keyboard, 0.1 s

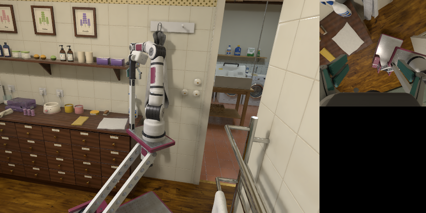R -200 329 1644, 0 100 0, 79 0 -62, 120. Camera 1678, 2 33 94, 100 -5 0

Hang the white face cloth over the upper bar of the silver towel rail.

> a8 f19 w9 q2 x4
